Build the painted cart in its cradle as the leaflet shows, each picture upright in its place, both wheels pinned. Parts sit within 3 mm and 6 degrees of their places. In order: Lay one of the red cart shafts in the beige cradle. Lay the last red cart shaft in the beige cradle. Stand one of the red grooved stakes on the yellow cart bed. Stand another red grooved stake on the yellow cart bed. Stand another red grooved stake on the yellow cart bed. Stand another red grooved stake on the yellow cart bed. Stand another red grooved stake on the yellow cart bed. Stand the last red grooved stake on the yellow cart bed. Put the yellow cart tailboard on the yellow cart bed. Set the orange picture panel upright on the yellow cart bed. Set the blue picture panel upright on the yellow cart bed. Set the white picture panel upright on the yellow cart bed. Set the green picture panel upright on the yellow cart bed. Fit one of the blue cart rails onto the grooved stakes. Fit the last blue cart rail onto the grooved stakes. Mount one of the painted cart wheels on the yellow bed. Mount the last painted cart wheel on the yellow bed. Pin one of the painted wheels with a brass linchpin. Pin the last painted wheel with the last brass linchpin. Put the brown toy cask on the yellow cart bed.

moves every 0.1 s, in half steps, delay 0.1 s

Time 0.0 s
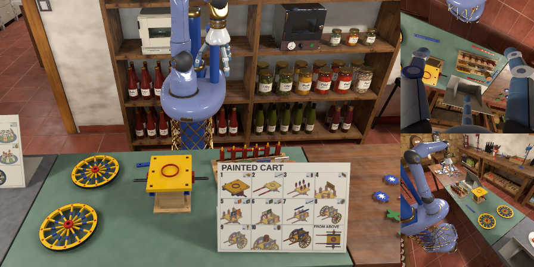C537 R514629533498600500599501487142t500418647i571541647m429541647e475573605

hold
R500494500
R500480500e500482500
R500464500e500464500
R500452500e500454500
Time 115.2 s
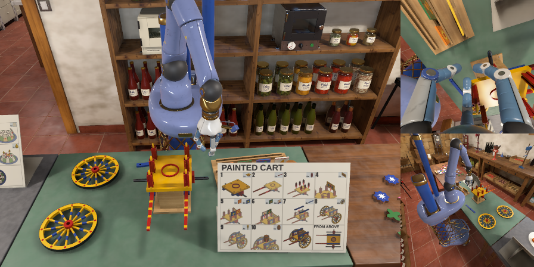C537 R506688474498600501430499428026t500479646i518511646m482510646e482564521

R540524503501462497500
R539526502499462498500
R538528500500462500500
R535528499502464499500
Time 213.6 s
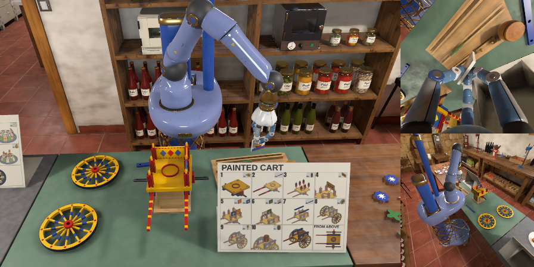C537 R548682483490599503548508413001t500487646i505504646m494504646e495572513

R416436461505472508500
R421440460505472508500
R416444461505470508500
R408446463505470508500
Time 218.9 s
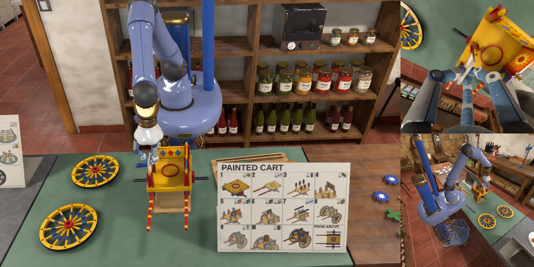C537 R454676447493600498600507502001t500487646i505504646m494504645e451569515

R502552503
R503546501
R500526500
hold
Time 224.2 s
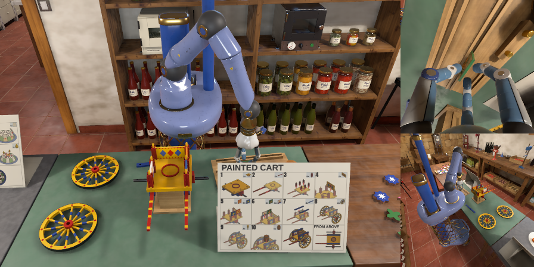C537 R541718491499600501512501401025t500479646i518510647m482510647e508584506

R502508499
R500502500
hold
hold
Rt500505500i495497500m504498500
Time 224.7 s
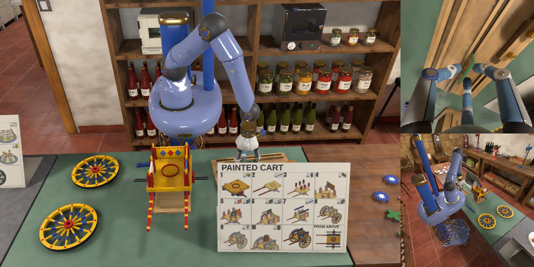C537 R542720491499600501512501401025t500479646i518510647m482510647e509584506

hold
Rm504498500
Rt500505500i495497500m504497500
Rt500505500i495497500m504497500
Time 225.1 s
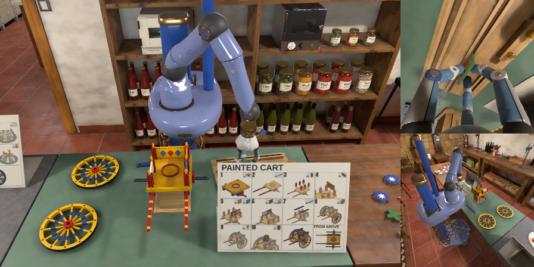C537 R542720490499600501512501401015t500484646i513507647m486508647e509584506

Ri495497500m504497500
Rt500499500m505497500
Rt500499500i500500499m505497500
Rm505497499
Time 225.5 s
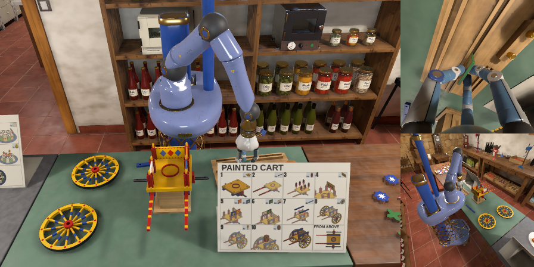C537 R542720490499600501512501401008t500485647i509506647m491506647e509584506

Rm506497499
Rt500505498i494496498m505497497
Rt500511495i487492493m510493493
R500494500t500516491i481489488m515489488
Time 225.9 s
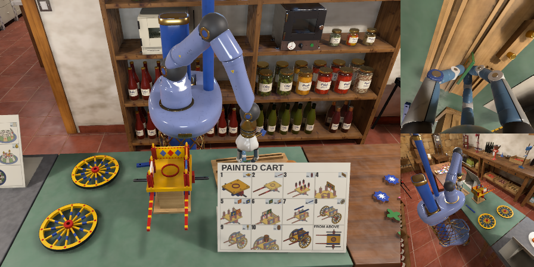C537 R542720490499600501512501401003t500487647i507504646m495504646e509584506

R500482500t500516492i482489488m516489488
R498470501e477482500
R498464501m517489487e472478504
R500470500e480482506
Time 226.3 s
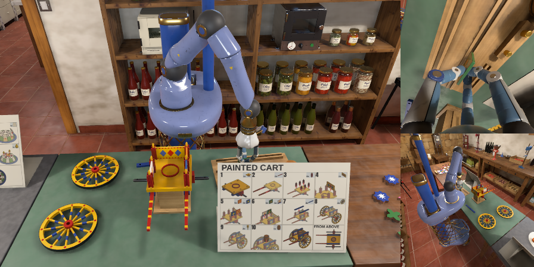C537 R542714490499600501512501401001t500487646i506504645m495504646e505581507

R500484500e490492504
Re497498499
hold
hold
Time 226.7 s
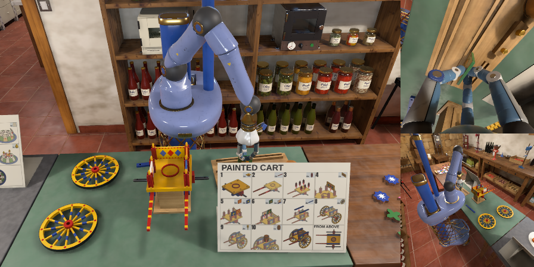C537 R542712490499600501512501401001t500487646i506504645m495504646e503580508

R482478495501510502500
R462452488499520503500
R447430484499528503500
R439416482501532506500
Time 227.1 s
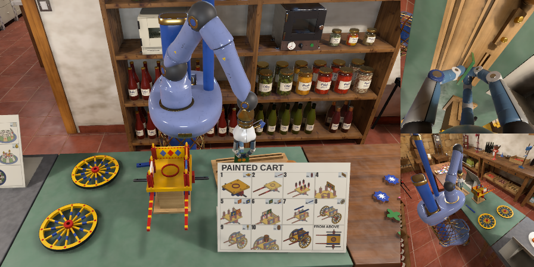C537 R535703489498600501499501400001t500487646i506504645m495504646e496573512

R435412479500536507500
R433412480500538507500
R435414479500540507500
R434418478501540509500
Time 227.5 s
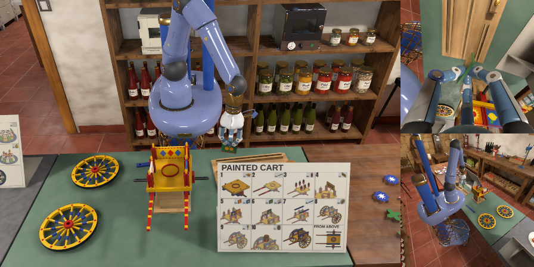C537 R521685485495600502472500404001t500487646i506504645m495504646e484563524

R433424476501540509500
R432428474498540508500
R431434473498538508500
R429440474498538508500
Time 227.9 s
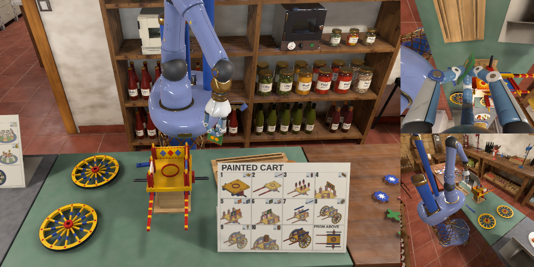C537 R506669480490599503446497416001t500487646i506504645m495504646e477559535

R427450475498540508500
R427458475496540509500
R430466475496538509500
R432470474496538509500
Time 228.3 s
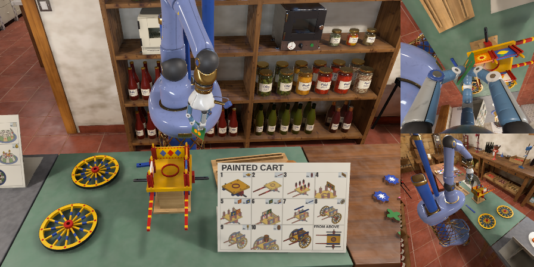C537 R489659475486599505423492437001t500487646i506504645m495504646e473558539

R429476474495538510500
R429484474495538510500
R429492476494538509500
R432498479494538509500
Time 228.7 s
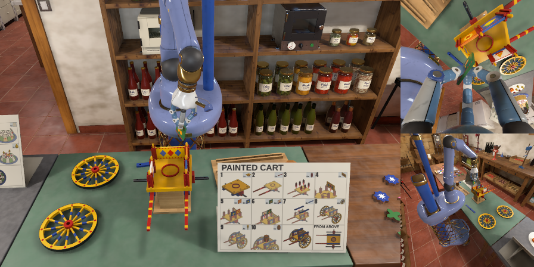C537 R475656471482598506410486459001t500487646i506504645m495504646e472558539

R432504479494538509500
R431510477492538510500
R430512475492536510500
R437514478494534509500
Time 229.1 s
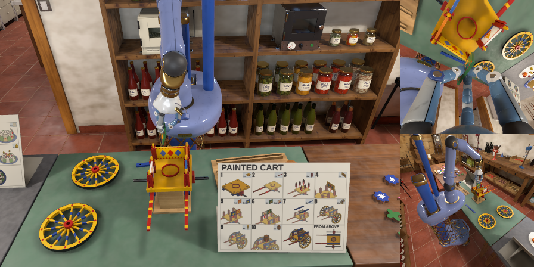C537 R460658466478597507403479486001t500487646i506504645m495504646e470559534

R453526485494524506500
R471536492496514505500
R489526497
R497510499498502501500
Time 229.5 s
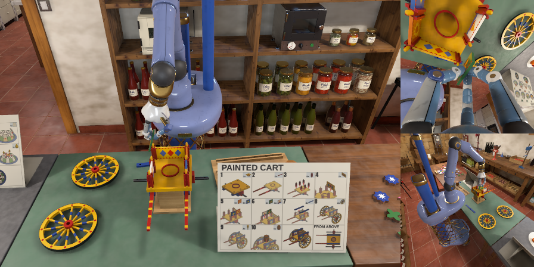C537 R453664464475597508403475499001t500487646i506504645m495504646e470560529

hold
hold
R500510500500496500500
R502520499500492500500
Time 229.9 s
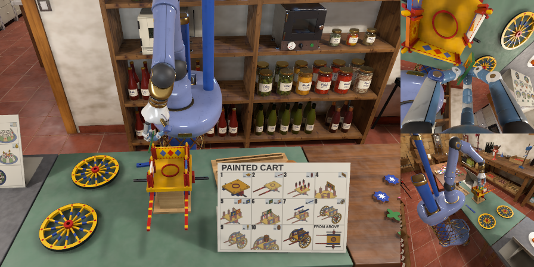C537 R453665465475597507403475498001t500487646i506504645m495504646e470560529

R503522498501494502500
R504518500500496504500
R506512501500496504500
R504510502499496503500
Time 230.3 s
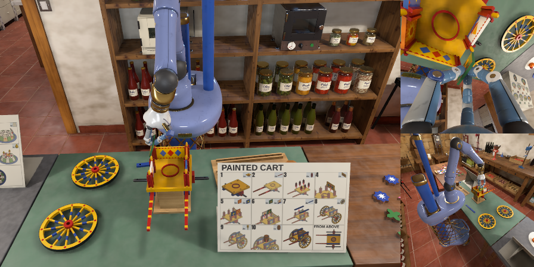C537 R454669464473596507404473494001t500487646i506504645m495504646e470561526

R504508502500494500500
R504508500500492500500
R504508500500490500500
R506506501500490500500
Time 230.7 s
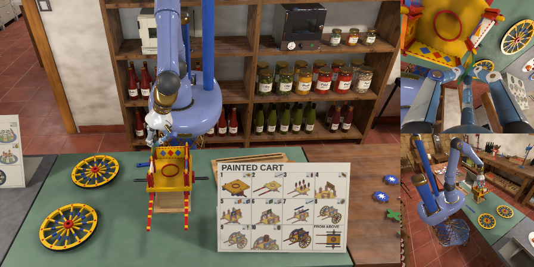C537 R454671464472596505404473489001t500487646i506504645m495504646e471561526

R503504501497496499500
R502502499494502499500
R503500501493510500500
R504500502492514498500
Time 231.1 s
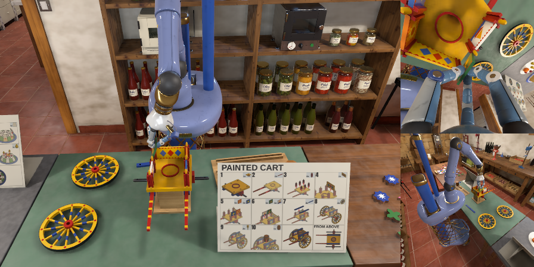C537 R455671464472596502404472491001t500487646i506504645m495504646e471561527

R502502503492514498500
R499504503495510496500
R494504501498506485500
R484504501500500474500t500515492
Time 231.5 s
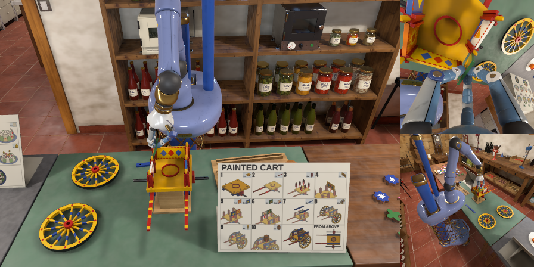C537 R455672465477597500403477499001t500487647i506504645m495504646e470561528

R477506500500496467500
R477506500500496462500
R481508500499498468500
R486508500500498477500
